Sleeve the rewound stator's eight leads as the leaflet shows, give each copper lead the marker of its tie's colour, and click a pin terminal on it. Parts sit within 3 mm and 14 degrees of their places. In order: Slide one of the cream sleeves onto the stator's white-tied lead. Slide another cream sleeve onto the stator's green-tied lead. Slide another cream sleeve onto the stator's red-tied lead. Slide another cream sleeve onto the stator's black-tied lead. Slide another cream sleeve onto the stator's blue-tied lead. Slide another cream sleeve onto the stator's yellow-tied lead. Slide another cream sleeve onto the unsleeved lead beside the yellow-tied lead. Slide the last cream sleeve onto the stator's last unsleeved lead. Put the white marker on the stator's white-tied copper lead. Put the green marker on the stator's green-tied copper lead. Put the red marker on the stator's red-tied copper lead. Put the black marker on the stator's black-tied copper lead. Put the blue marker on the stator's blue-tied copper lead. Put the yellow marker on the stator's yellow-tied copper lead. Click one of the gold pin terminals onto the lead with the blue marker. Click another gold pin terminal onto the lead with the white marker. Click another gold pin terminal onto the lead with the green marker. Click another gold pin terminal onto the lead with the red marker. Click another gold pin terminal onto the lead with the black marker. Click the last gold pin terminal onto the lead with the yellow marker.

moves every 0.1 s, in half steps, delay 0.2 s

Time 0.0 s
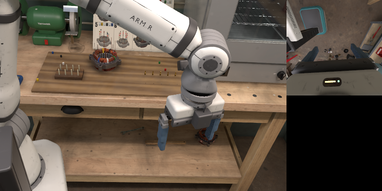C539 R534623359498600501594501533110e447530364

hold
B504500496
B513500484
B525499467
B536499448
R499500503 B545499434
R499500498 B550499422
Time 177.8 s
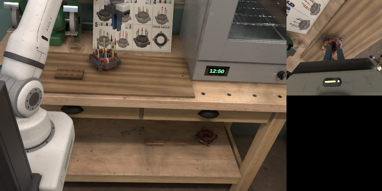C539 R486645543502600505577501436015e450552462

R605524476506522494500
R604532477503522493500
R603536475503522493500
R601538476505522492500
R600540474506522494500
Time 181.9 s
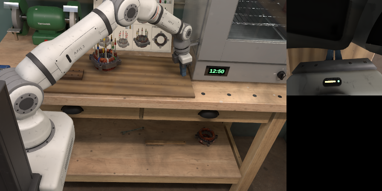C539 R562687524522597508530501405005e489586464

R428436517
R414440521
R407446521
R404450523
R401454523
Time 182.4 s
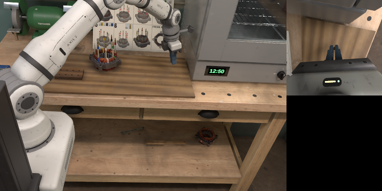C539 R544672528522597508530501405005e477570463

R399456524
R399458524
R399460524
R399464524
R399466524
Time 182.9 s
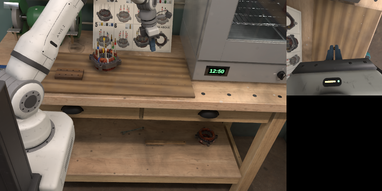C539 R521662534522597508530501405005e465560463

R397466525
R397468525
R397470525
R397472525
R395476524
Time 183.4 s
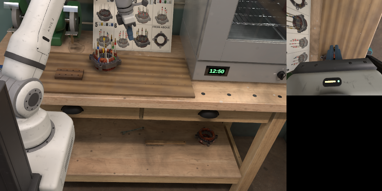C539 R493653541522597508530501405005e448551462

R396482523
R410492522
R431504518
R459514510
R482518505
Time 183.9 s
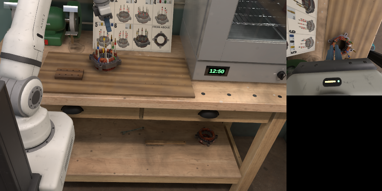C539 R469650547522597508530501404005e437549463

R496514500
R500508500
hold
R502500499
hold
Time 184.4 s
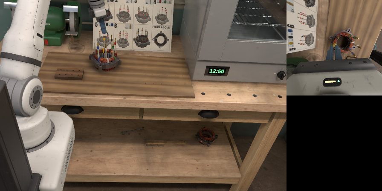C539 R467653548521597508530501405005e436550464

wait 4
R500500500
R497504499
R496508500
R496510500
R498510501
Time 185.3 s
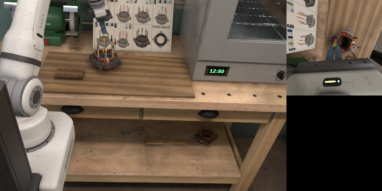C539 R466653548522597508530501405005e436550465

R500510500
R502510499
R502510499
R500510500
R500510500
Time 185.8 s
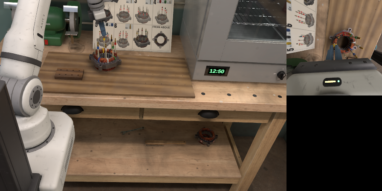C539 R466656548522597508530501405005e436551466

R500510500
R499508498
R499508498
hold
hold
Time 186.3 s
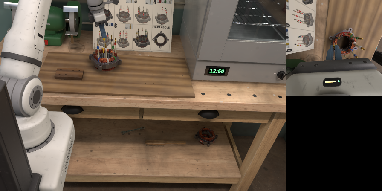C539 R466658548522597508530501405005e437552466

hold
R499500498
R499498498
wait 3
R500500500
hold
hold
R499500498500500500514
R499500498500500500510
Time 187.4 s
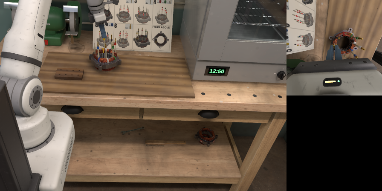C539 R466658548522597508530501405005e437552466

hold
hold
R501496502
R500486500
R500470500500500500540
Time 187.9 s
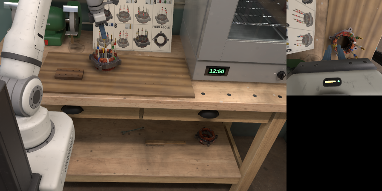C539 R466658548522597508530501405019e437552466

R501444497500500500540
R501424487500500500540
R505416463500500500540
R510422437500500500540
R514438413500500500540
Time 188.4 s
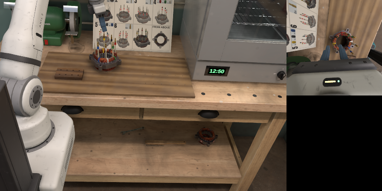C539 R466646546522597508530501405034e436548462

R514454403500500500540
R514464406498500501540
R513470416498500501540
R509478440498500501536
R505486463
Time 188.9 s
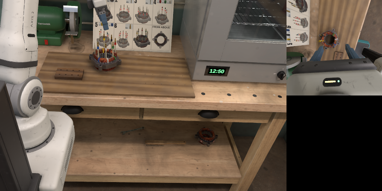C539 R470632523521597508530502405083e433535438

R502494485
hold
hold
hold
hold
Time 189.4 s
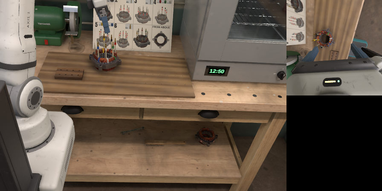C539 R470630518521597508530501405110e432533434

hold
hold
hold
hold
hold
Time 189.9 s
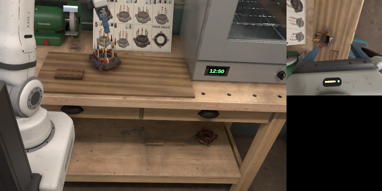C539 R470630518521597508530501405110e432533434

hold
hold
hold
hold
hold
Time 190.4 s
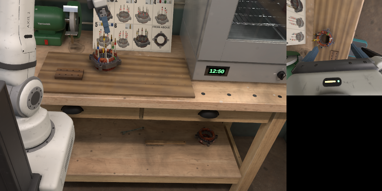C539 R470630518521597508530501405110e432533434

done
